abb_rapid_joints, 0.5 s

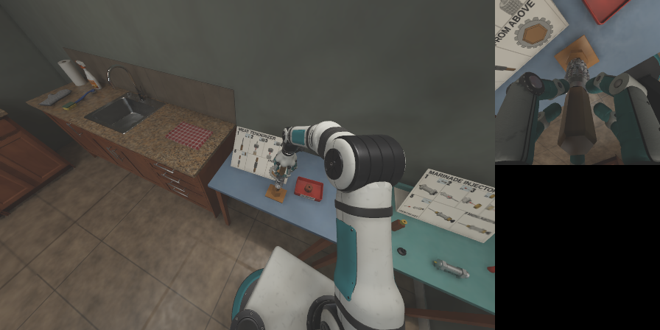R joints -36 42 88 0 50 -154, 550 351 262, 0 0 -100, -99 -16 0, 45, tips 0 -30 147, 29 -10 147, 18 24 147, -18 25 147, -29 -10 147. Torso joints 903. Base. Camera 6 230 982, 52 33 -79, 54 -84 0
MoveAbsJ [-35.6,42.2,87.8,-0.3,49.9,-153.6], vmax, fine, tool0;
g_MoveTo 44.8;
Set_thumb [0.0,-30.0,146.7];
Set_index [29.1,-9.6,146.7];
Set_middle [18.1,24.4,146.9];
Set_ring [-18.2,24.8,147.0];
Set_little [-28.8,-9.6,146.7];
Set_torso [902.6];
Set_base [0.0,0.0,0.0];

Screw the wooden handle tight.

MoveAbsJ [-35.6,42.3,87.7,-0.3,50.0,-152.8], vmax, fine, tool0;
g_MoveTo 36.7;
Set_thumb [0.0,-25.0,146.7];
Set_index [24.1,-7.6,146.7];
Set_middle [14.1,20.4,146.9];
Set_ring [-15.2,19.9,147.0];
Set_little [-23.8,-7.6,146.7];
